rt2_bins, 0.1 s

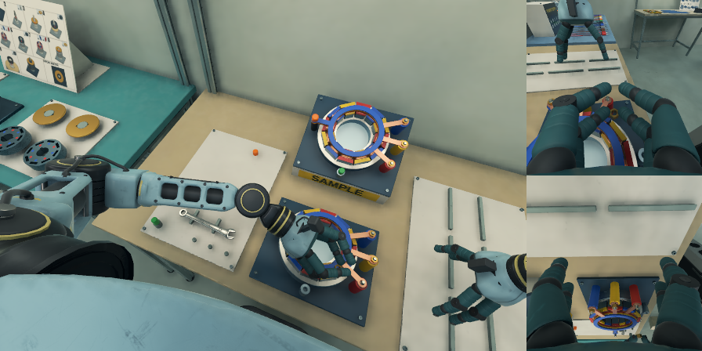R 351 -290 987, 0 26 -97, -100 1 0, 112, tips 19 -66 132, 19 66 131, -19 66 131, -19 -66 131. L 289 -73 1024, -14 -93 -34, -99 15 1, 8, tips 19 13 130, 19 -11 130, -19 -13 130, -19 13 130. Base. Camera 118 25 1530, 51 21 -83, 38 -93 0

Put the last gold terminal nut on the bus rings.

0 128 128 128 128 128 128 0 128 128 128 128 128 128 128 128 128 128 128 128 129 122 127 128 128 128 237 128 128 128 128 128 128 128 128 128 128 128 128 128 128 128
